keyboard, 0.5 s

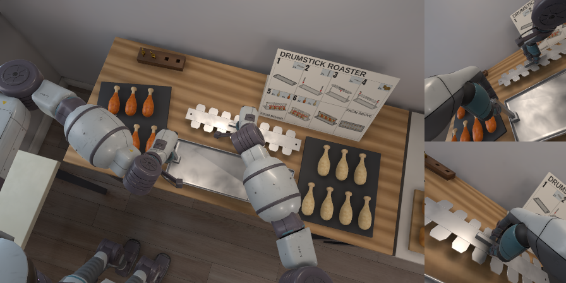R 124 1154 393, 0 100 0, 27 0 96, 6, tips 22 45 153, 34 71 154, 9 71 154. L -139 1046 273, 0 100 7, -22 7 -97, 0, tips 21 -43 153, 24 -72 155, 9 -56 79. Base. Camera 1216, 0 96 28, 100 0 0

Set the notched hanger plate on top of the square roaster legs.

R> x6 L> d1 f3 s1 x1
